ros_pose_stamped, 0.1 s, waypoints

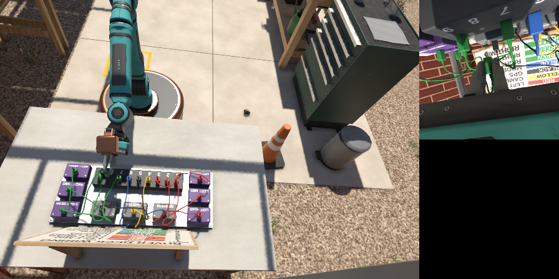R 794 139 952, 91 2 -42, -2 100 0, 13. Camera 1151 457 1889, -53 4 -85, -15 98 14
pose: {position: {x: 0.7944, y: 0.1391, z: 0.9520}, orientation: {x: -0.007, y: 0.843, z: 0.004, w: 0.537}}
gripper: {position: 0.0127}

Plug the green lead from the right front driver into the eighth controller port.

pose: {position: {x: 0.7950, y: 0.1409, z: 0.9314}, orientation: {x: -0.011, y: 0.840, z: 0.006, w: 0.543}}
gripper: {position: 0.0000}
